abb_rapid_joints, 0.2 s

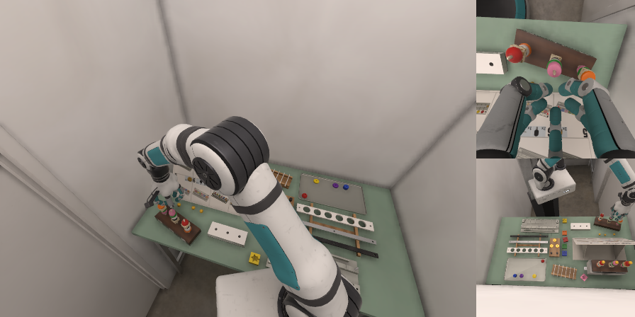R joints -42 36 93 0 51 28, 493 387 185, 0 0 -100, 97 23 0, 27, tips 0 -21 146, 19 -6 146, 13 17 145, -13 18 145, -20 -7 146. Torso joints 780. Base. Camera 22 179 877, 69 -10 -72, -14 -99 0
MoveAbsJ [-41.7,35.6,93.3,0.2,50.7,28.2], vmax, fine, tool0;
g_MoveTo 27.1;
Set_thumb [0.0,-20.7,145.7];
Set_index [19.4,-6.2,145.7];
Set_middle [12.9,17.4,145.4];
Set_ring [-13.2,17.8,145.3];
Set_little [-20.2,-6.6,145.6];
Set_torso [780.0];
Set_base [0.0,0.0,0.0];

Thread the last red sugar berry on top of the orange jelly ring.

MoveAbsJ [-38.9,29.4,103.5,0.2,46.8,25.9], vmax, fine, tool0;
g_MoveTo 24.1;
Set_thumb [0.0,-18.7,144.7];
Set_index [16.4,-5.2,144.7];
Set_middle [10.9,15.4,144.4];
Set_ring [-12.2,15.8,144.3];
Set_little [-18.2,-5.6,144.6];
Set_base [0.1,-0.1,0.0];
